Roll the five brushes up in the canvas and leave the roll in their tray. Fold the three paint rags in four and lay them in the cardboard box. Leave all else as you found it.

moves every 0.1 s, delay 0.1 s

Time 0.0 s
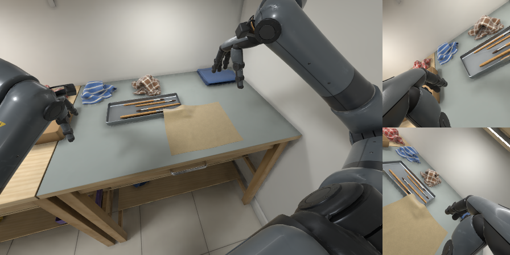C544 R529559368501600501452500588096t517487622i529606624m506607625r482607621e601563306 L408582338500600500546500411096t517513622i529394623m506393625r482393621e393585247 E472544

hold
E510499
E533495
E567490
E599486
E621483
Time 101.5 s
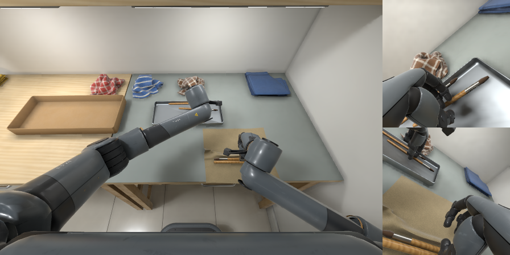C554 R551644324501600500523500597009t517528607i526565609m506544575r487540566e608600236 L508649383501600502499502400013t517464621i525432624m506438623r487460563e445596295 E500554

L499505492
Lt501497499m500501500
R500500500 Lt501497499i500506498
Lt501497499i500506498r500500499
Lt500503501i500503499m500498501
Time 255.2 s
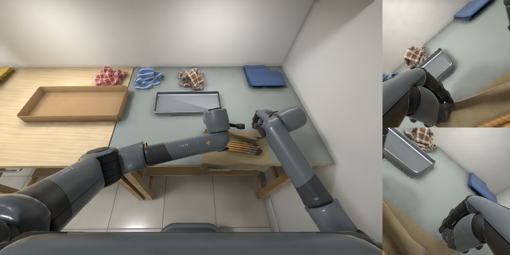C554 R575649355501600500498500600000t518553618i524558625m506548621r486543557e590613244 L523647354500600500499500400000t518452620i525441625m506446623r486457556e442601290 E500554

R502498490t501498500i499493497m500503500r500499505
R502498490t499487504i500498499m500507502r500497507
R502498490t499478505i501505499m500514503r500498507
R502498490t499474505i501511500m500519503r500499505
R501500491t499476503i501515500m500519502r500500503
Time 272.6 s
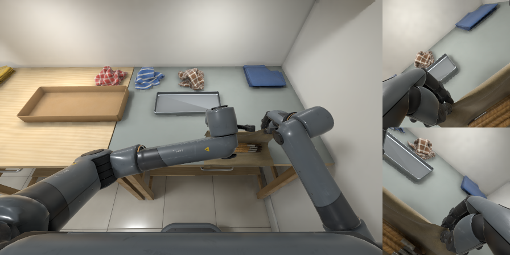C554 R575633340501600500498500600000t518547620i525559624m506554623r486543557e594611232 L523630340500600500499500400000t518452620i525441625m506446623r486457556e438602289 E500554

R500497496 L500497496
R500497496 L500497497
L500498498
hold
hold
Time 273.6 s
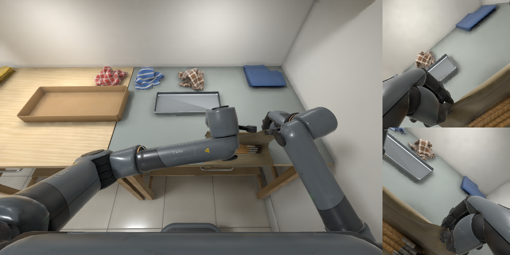C554 R575632338501600500498500600000t518547620i525559624m506554623r486543557e594611231 L523628338500600500499500400000t518452620i525441625m506446623r486457556e438602289 E500554

R500496496 L500497496e498498502
R500496496 L500497496
R500497496 L500497497
R500497496 L500497497
R500497497 L500497496
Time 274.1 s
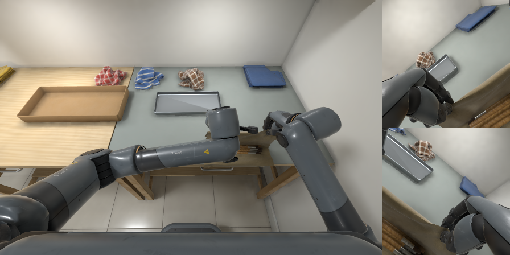C554 R576630336501600500498500600000t518547620i525559624m506554623r486543557e595611229 L523627336500600500499500400000t518452620i525441625m506446623r486457556e438601289 E500554

R500497498 L499497497
R499500505501500500500 L500500504501500500500
R499502512503500500500 L500502511502500500500
R500504516503500500500 L500504515503500500500
R500504516503500500500 L499504515504500500500
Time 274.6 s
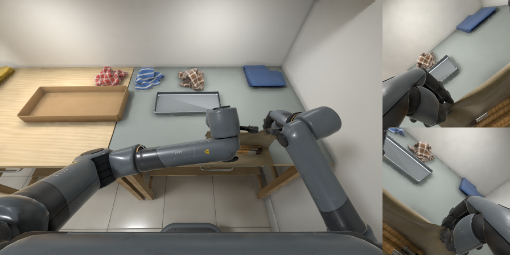C554 R575629338501600502498498600000t518547620i525559624m506554623r486543557e595611230 L523626337500600502499502400000t518452620i525441626m506446623r486457556e438601290 E500554

R500503515503500500500 L499504514504500500500
R499503514504500500500 L500504514503500499500
R499505514504500500500 L500506514503500500500
R500508514503500500500 L500508514503500500500
R501509513503500500500 L500509514504500500500
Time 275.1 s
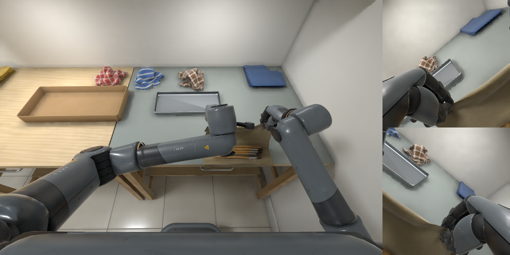C554 R575632346501600508498492600000t518547620i525559624m506554623r486543557e593612235 L523629345500600508499508400000t518452620i525442625m506446623r486457556e438600291 E500554

R500508513504500500500 L499509514504500500500
R499508513504500500500 L499509513503500500500
R500509513503500500500 L499510513503500499500
R500511511503500500500 L500511512503500499500e499497502
R500512508504500500500 L500511510503500500500
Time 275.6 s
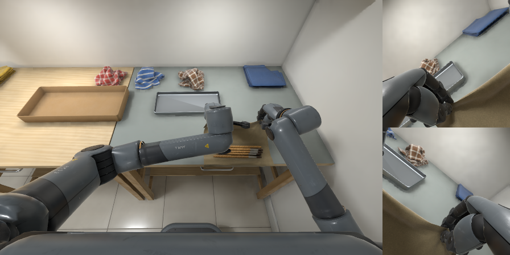C554 R575636353501599513498487599000t518547620i525559624m506554623r486543557e591613238 L523634353500599514499514401000t518452620i524442625m506446623r486457556e438600291 E500554

R501512507504500500500 L500511509504500500500
R501512507503500500500 L500512508504500500500
R500512507503500500500 L500512507503500500500
R499511507503500500500 L500512507503500500500
R499510506503500500500 L500511507503500500500
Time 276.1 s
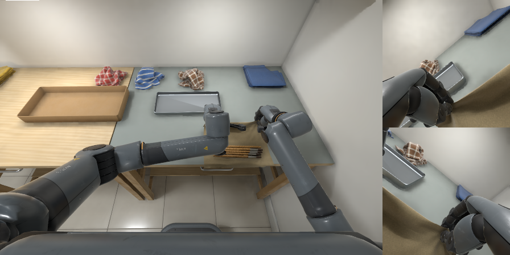C554 R576643358501598519498481598000t518547620i525559624m506553623r486543557e589614238 L523640358500598519500519402000t518452620i524442625m506446623r486457556e439599292 E500554

R499508505503500500500 L500509506
R500507504 L500508505502500499500
R500507504502500500500 L500507505
R500507504 L500508506502500500500
R500507504502500500500 L500508506502500500500
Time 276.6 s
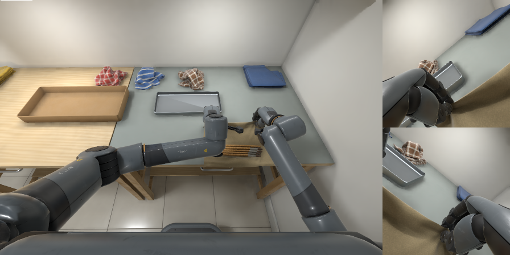C554 R575648361501597523498477597000t518547620i525559624m506553622r486543557e587616238 L523645361500597523500523403000t518452620i524442625m506446623r486457556e440600291 E500554

R500507504502500500500 L500508506502500500500
R500507503502500500500 L500507504502501500500
R500504502 L500505502
L500502501
hold
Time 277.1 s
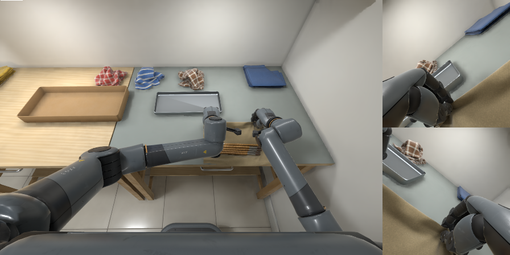C554 R575651363501597526498474597000t518547620i525559624m506553622r486543557e585616238 L523649364500597526499526403000t518452620i524442625m506446623r486457556e441600291 E500554

hold
hold
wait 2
R500500502t503524487i499483493 L500499501t504475486
R500499504t502514494i499488496m500493497r500499503 L500499503t502485493i499515494m500508496r500501503
R500499505t499495501i500498499m500503500r500497506 L500499504t500505501i500502498m500497500r500500506
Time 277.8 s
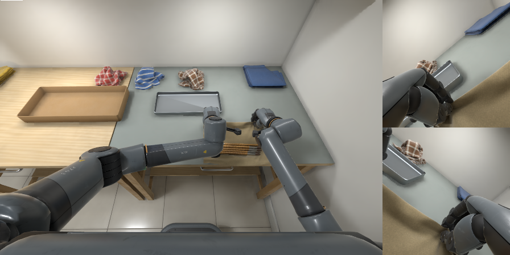C554 R575651363501597526498474597000t518547620i525559624m506553623r486543557e585616239 L523649364500597526499526403000t518452620i524442625m506446623r486457556e442600291 E500554

R500499505t499488503i500501500m500506502r500499507 L500499504t499512503i500501499m500496501r500502509
R500498505t498480503i501507500m500513502r500498507 L500498504t499519503i501495499m500490501
R500498504t499487503i500504501m500507502r500499505 L500498504t499514503i500497500m500495501r500501504
R500499504t500490501i501506501m500507501 L500498504t500510501i501493500m500493500r500500502
R500498503t500498500i500502500m500501500 L500498504t500502500i500498500m500498500
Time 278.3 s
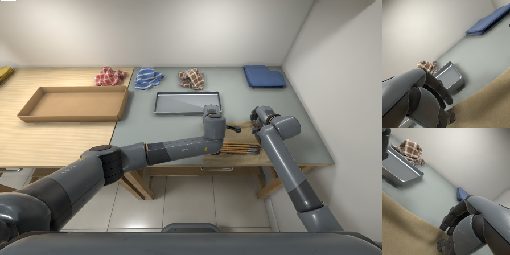C554 R575650366501597526498474597017t517530624i525563624m506564625r487540566e585616241 L523649366500597526499526403014t517468624i525439624m506438624r487460566e442600291 E500554

R500492500t500494500i501507500m500506500 L500492502t500506499i501493500m500493500
R500486498t500500499i500501500m500501500 L500486499t500501499i500498500m500498500e497496505
R500483497t500495500i500505500m500505500 L500482497t500506500i501493500m500494500e496495505
R499483495t500499500i500501500m500501500 L500483494t500503500i500497500m500498500e496497503
R498487485499500500500t500495500i500505500m500505500 L501488482499499500500t500506500i501494500m500495500e494502498
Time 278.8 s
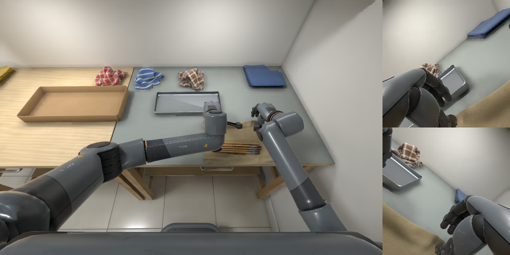C554 R575645366501597526498474597026t517526623i525568625m506568625r487540567e586616242 L523643367500597526499526403026t517474623i525432624m506432624r487459567e441598293 E500554

R498492472498500500500t500498500i500501500m500501500 L501493468498499500500t500502500i500498500m500498500
R499494466498500500500t500496500i500504500m500504500 L501495461498500500500t500504500i500497500m500496500
R499493465498500500500t500498500i500502500m500501500 L501495461498500500500i500498500
R499494466497500500500t500497500i500503500m500503500 L501496462497500501500t500503500i500498500m500497500
R499496466497500500500 L501496462497500501500e495506492
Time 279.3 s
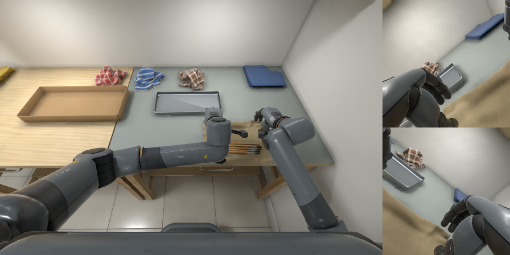C554 R575640352501597524498476597036t517521624i526573625m506573625r487540567e588615230 L524639352501597524500524403037t517480623i526426625m506426624r487459567e438602289 E500554

R499500466 L501499463498500500500i500499500
R498503465498500500500 L500502464498500500500
R497504465498500500500 L500504465
R498504465498500500500 L501504465498500501500
R498504466498500500500 L500504465498500500500e499507490
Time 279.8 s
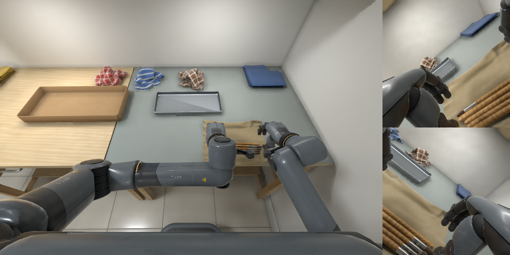C554 R574640333501598520498480598039t517519624i526575625m506575625r487540567e587611213 L524639332501598520499520402040t516481623i526425625m506425624r487459567e435606283 E500554

R498504468498500500500 L499502468498500500500e498506492
R498502480e500490481 L499502480e499504494
R499501493 L500500493
hold
hold
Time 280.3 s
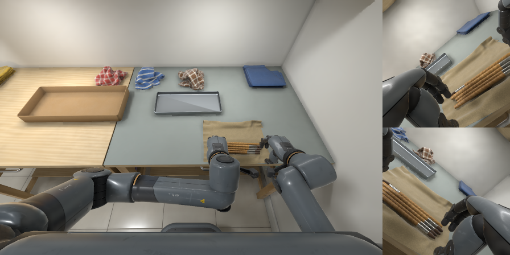C554 R573641321501598518498482598039t517519624i526575625m506575625r487540567e586606200 L524640319501598518499518402040t516481623i526425625m506425624r487459567e435609280 E500554

L500500500
hold
L500500499
hold
hold
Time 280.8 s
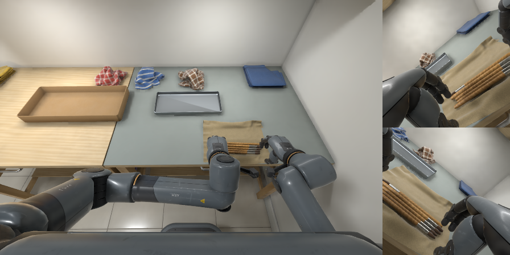C554 R573642321501598518498482598039t517519624i526575625m506575625r487540567e586606200 L524640319500598518499518402040t516481623i526425625m506425624r487459567e435609280 E500554

hold
R500503505498500500500t500498500i500502500m500502500 L500503506498500500500t500503500i500497500m500497500
R500506511496500500500 L501506513496500500500
R500507515495500500500t500493500i501507500m500507500 L501507517495500500500t500508500i501492500m500492500
R500507515495500500500t500498500i500502500m500501499 L502507517495500500500t500503500i500498500m500498500
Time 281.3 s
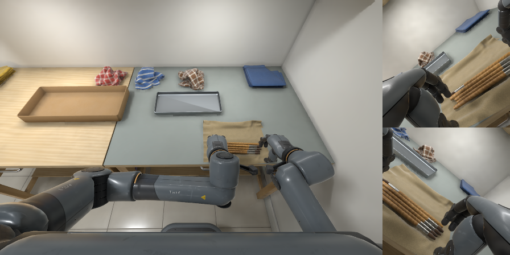C554 R573643323501599515498485599042t516518624i526576625m506576625r487540567e587607204 L524641321500599515499515401044t516483623i526423625m506422625r487459567e435609280 E500554

R499507513495500500500t500494500i501505500m500505499 L500507516495500500500t500506500i501494500m500494500
R499506513495500500500t500498500i500501500m500502500 L500507514495500500500t500502500i500498500m500498500
R499507513495500500500t500493500i501507500m500507500 L500507515495500500500t500507500i501493500m500493500
R499508512495500500500t500489500i501511500m500511500 L501507515496500500500t500510500i501490500m500490500
R500509508 L501508509497500499500e501497504
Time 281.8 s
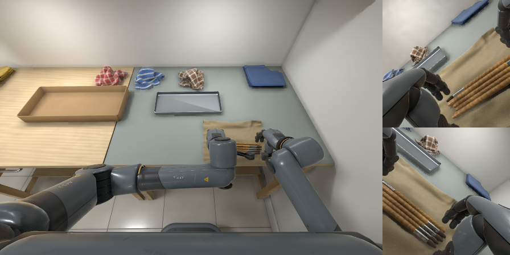C554 R573647330501600506498494600055t516511624i527582625m506583625r487540567e590611216 L524645330500600505499505400059t516490623i527416625m506415625r487459567e437608282 E500554

R501509503 L500509502
R500510500 L499510499500500500500i500499500m500499500
R499509499 L500510499
R500508500 L501508500
R500506500 L500506501
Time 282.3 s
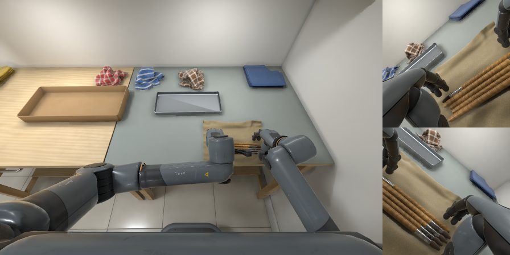C554 R573652332501600503498497600074t516501624i528592625m506592624r487540567e589612219 L525650332500600503499503400076t516499623i528407625m506407625r487459567e438607282 E500554

R500504500 L500504501
R500503499 L499503500
R500504499t501500500 Lt501500500
hold
R500504499 L500503499
